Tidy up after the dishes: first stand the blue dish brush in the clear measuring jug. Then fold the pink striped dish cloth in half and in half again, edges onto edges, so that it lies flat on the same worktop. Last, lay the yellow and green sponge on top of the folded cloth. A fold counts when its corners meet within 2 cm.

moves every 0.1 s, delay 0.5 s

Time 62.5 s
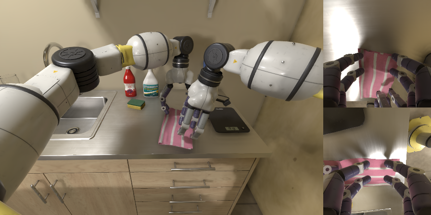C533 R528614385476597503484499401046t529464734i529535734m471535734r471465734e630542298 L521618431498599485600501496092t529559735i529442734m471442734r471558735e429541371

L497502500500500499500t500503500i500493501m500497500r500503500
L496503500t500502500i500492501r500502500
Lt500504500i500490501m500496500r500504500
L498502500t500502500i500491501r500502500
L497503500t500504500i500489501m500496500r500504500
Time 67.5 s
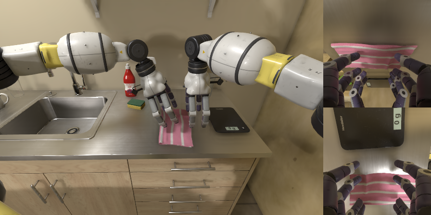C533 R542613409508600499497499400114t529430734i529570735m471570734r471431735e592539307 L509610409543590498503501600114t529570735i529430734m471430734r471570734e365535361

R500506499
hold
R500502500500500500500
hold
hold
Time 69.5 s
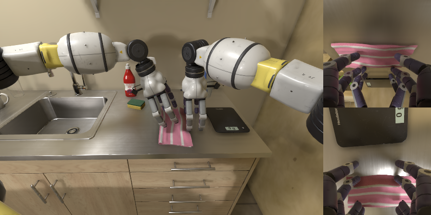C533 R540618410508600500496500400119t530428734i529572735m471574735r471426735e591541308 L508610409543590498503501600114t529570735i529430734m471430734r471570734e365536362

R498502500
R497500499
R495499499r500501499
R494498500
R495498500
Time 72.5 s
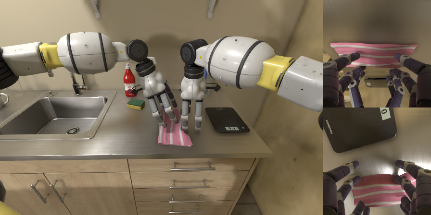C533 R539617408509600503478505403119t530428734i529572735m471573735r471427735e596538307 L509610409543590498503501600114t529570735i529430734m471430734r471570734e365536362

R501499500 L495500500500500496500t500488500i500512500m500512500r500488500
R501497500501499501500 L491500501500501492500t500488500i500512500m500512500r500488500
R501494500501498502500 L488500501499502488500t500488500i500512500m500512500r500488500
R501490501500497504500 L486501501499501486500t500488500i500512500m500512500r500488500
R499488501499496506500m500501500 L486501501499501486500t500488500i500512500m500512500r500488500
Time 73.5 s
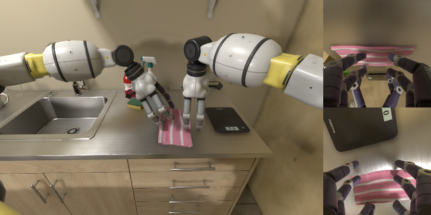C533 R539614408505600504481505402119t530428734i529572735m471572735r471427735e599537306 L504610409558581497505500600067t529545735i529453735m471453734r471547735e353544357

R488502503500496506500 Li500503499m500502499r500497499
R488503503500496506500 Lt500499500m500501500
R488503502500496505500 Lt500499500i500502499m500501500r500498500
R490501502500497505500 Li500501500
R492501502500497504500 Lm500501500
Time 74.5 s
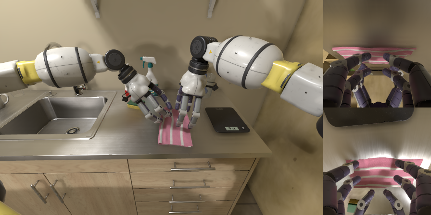C533 R527613410483598500497500400119t530428734i529572735m471573735r471427735e599544307 L502609409565576496506500600037t529531734i529468734m471467734r471532734e345550354

Li500499501r500501501
hold
R500503501
R501506501500502500500
R501508500
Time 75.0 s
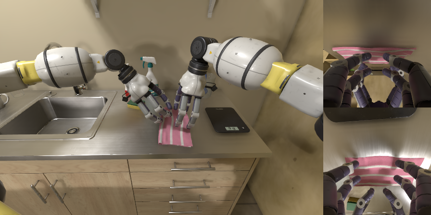C533 R525614410481598500498500400119t530428734i529572735m471573735r471427735e599545308 L502609409565576496506500600036t529530734i529469734m471468734r471531734e345550354

R500508500
R499506500
R500504500
R500503500
hold
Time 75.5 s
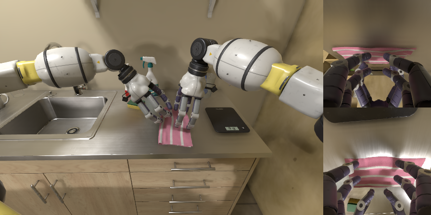C533 R526616410481598500496500400119t530428734i529572735m471573735r471427735e599545308 L502609409565576496506500600038t529532735i529468735m471468735r471532735e345550354

R498502501
R497502501
R495502500i500501500
R494502500
R494502500
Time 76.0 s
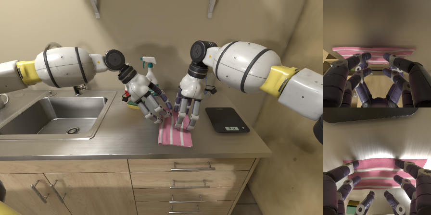C533 R526617410481598500496499400119t530428734i529572734m471573735r471427735e599547308 L502609409565576496506500600038t529532735i529468735m471468735r471532735e345550354

R495502501
Ri500501501
R499502501500500501500t499499501
R499502500
hold
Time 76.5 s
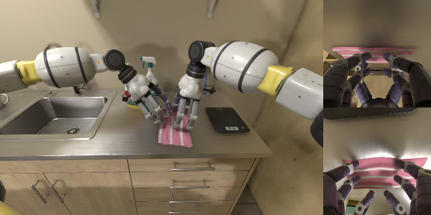C533 R524618410481598500496499400120t530427734i529573734m471573735r471427735e598547308 L502609409565576496506500600038t529532735i529468735m471468735r471532735e345550354

hold
R498504501500499498500
R497504500500499495500
R496505500500500493500i500499500
R496506500500500492500m500499500
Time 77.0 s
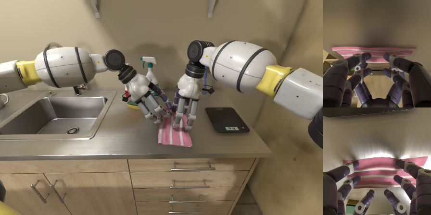C533 R523617410481598500496499400121t529427735i529573735m471573735r471427735e596547308 L502609409565576496506500600038t529532735i529468735m471468735r471532735e345550354

R496506501500500492500t501501500i500498500m500497500r500503500
R497506500500500494500
R498505500500500496500t501502500i500497500
hold
hold
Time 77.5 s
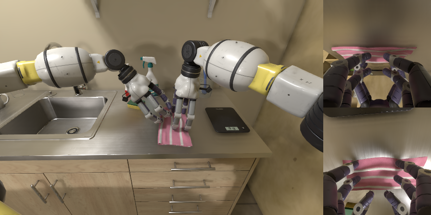C533 R522618410489599499496499400121t529427735i529573735m471573735r471427735e591545309 L502609409565576496506500600038t529532735i529468735m471468735r471532735e345550354

hold
Ri500499501 L502503500
L504506500
Ri500499500 L506509500
Rm500501500r500500499 L507509500
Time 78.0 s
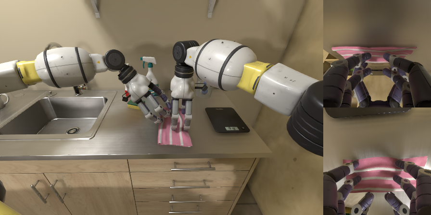C533 R522619410498600500496500400120t530427735i529572734m471570735r471429735e583544309 L502609409565576496506500600038t529532735i529468735m471468735r471532735e345550354

L505508500
L504507501
L502505501
Rr500500501 L501504500
hold
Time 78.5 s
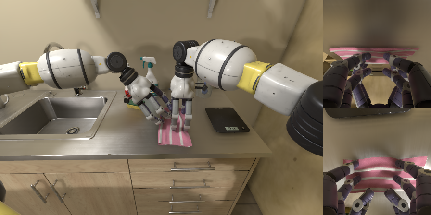C533 R522619410498600499496499400120t530428735i529572735m471570735r471429735e583544309 L504612409565576496506501600038t529532735i529468735m471468735r471532735e346550355

hold
R501504501500500502500 Li500500499
hold
hold
R500504500 L499502500t500500499
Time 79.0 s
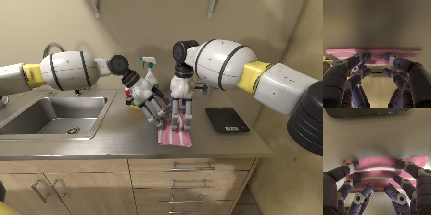C533 R522619410498600500496500400120t530428735i529573734m471570735r471429734e583544309 L505614409565576496506500600038t529532735i529468735m471468735r471532735e347551356

L497502500
L496502500i500500501
L495502500
L494502500t500500501
L493502500i500499501
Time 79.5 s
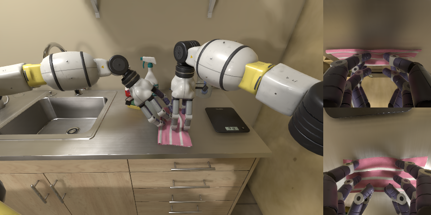C533 R522619410497600500496500400119t530428735i529573734m471571735r471429735e584544309 L505614409565576496506500600038t529532735i529468734m471468735r471532735e347551356

L493502500
L494502500
L496503501
L497503501i500498500
hold
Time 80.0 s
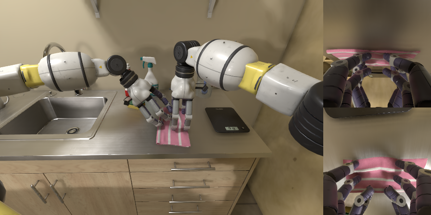C533 R522619410496600500496500400119t530428735i529573734m471571735r471429735e584544309 L503614409565576496506500600037t529532734i529469734m471468735r471532735e346552355

hold
hold
L499498500500500499500
R500504501500500502500 L499494501500500498500t501501500e496497497
L499492506499500496500
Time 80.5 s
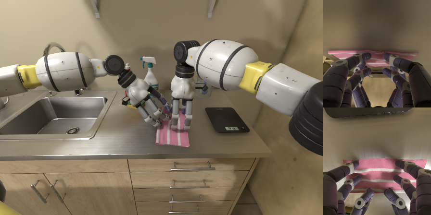C533 R522619410496600500496500400119t530428735i529573734m471571735r471429735e584544309 L501614409565576496506500600038t529531735i529468735m471468735r471532735e344552354

R501504500 L501492513499500493500i500501500
L503496522499500490500
L505501527499500490500
R500504501500500502500 L505506520500500492500
L503510510
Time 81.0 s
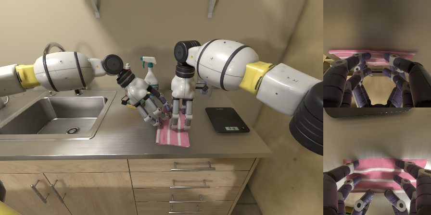C533 R522619410496600500496500400119t530428735i529573734m471571735r471429735e584544309 L500613410567574496506500600039t530532735i529467735m471468735r471532735e343552353

L501509503500499498500
R500504500 L500506501
hold
L500502500
Lt499500500
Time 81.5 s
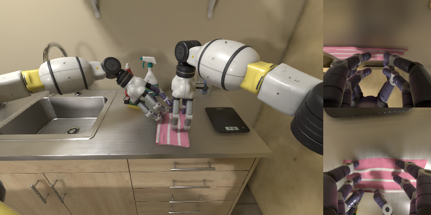C533 R522618410495600500496500400119t530428735i529573734m471571735r471429735e585544309 L502612419576564494507501600039t530532735i529468735m471468735r471532735e344559354

hold
L499501500
L498501500
L497501500
L495502501t501500500
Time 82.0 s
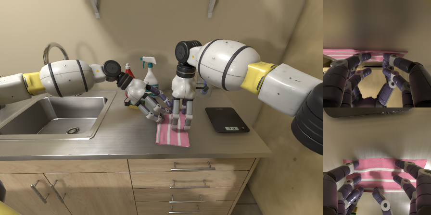C533 R522619410495600500496500400119t530428735i529572734m471571735r471429735e585544309 L503614420577564495506501600038t530532735i529468735m471468735r471532735e343560354

L494502501
L494502500
L495502500
L496502500
hold
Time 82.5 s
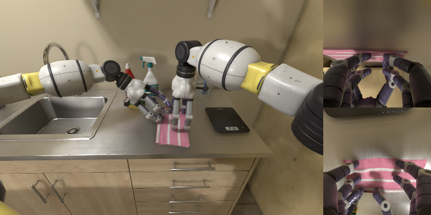C533 R522618410495600500496500400119t530428735i529572734m471571735r471429735e586544309 L502614420577564495506501600038t529532735i529468735m471468735r471532735e343560354

Li500499500
hold
L500501500
R500501501 L500499500
R500497501 L500495500
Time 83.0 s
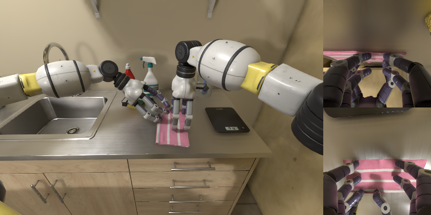C533 R522618410495600500496500400119t530428735i529572734m471571735r471429735e586544309 L499614420577563495506501600038t529532735i529468735m471468735r471532735e341561353

R501489500 L499486499500500501500
R505481499500500501500 L500480498500500503500t500503500i500497500m500497500r500503500
R516477498500499504500t500499500i500501501m500502500r500498500 L504481493501500509500
R530479497500499508500i500501501 L509487489501500516500m500497500e523464510
R534486496500499509500i500501500 L510493490501500516500
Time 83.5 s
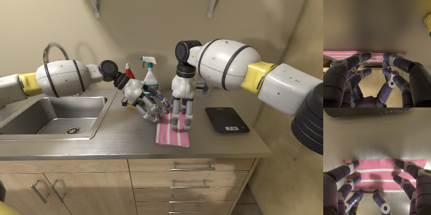C533 R522618410494600500496500400118t530428735i529572734m471571735r471429735e585544309 L499614420577564495506501600039t530532735i529468735m471468735r471532735e341561353

R520494497
L499501500
R496502500499500500500
hold
hold
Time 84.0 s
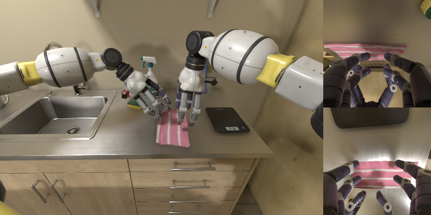C533 R530609409488599500497500400119t530428735i529573735m471572735r471428735e594540307 L501606417567574496506501600044t530535735i529465735m471465735r471535735e345552354

R500500500 L501500500
R499501501
L500500500
hold
hold
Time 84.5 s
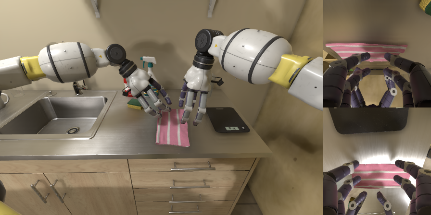C533 R532608409484599500498500400120t530428735i529573735m471572735r471428735e601541307 L501606416564577496506501600045t530535735i529465735m471465735r471535735e348548356

R505499499500500501500 L501500499500500502500
R511497498500500503500 L502499497500500505500
R522494497500499506500 L506499494501500509500
R531492496500499508500 L509499491501500513500
R540489495500499510500 L511499489501500516500
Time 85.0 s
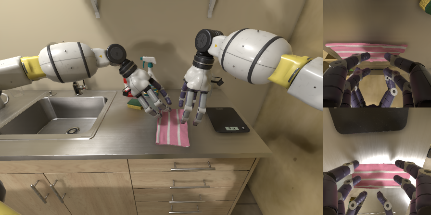C533 R532608409484599500498500400120t530428735i529573735m471572735r471428735e601541306 L501606416563577496506501600045t530535735i529465735m471465735r471535735e349548356

R546488494500499512500 L512499489502500518500
R547488494500499513500 L512499489502500519500
R547489494500499513500 L511500488502500520500
R543490494499499511500 L512500488501500520500
R534491495499499509500 L512500489501500520500e556470505
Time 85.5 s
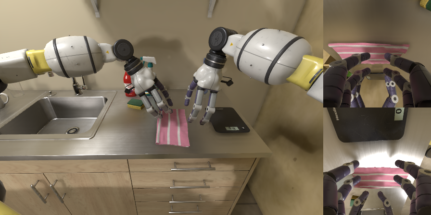C533 R542605408477597500499500400120t530428735i529573735m471572735r471428735e612542304 L503606413552585496505501600045t530535735i529465735m471465735r471535735e355542358

R523494497499499506500 L510500490502500518500e554472503
R514497498500500504500 L509500491502500516500
R506498499 L506500493501500512500
L504500495501500508500
L502500498
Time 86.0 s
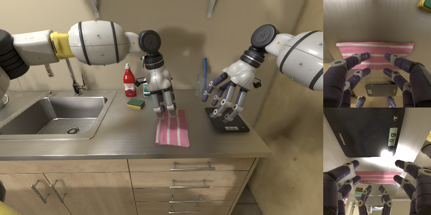C533 R565598405457590500501500400120t530428735i529573735m471572735r471428735e636547296 L507607407522598498505501600045t530535735i529465735m471465735r471535735e377527363

hold
hold
hold
L500503500
L500505500
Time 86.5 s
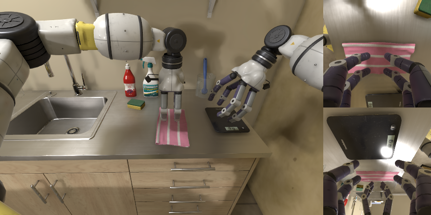C533 R570597404452588500501500400120t530428735i529573735m471572735r471428735e641550293 L510607404500600500504500600045t530535735i529465735m471465735r471535735e398518364

L500509500500501500500
L500512500
L500515500
L500517501
L500516501500501500500
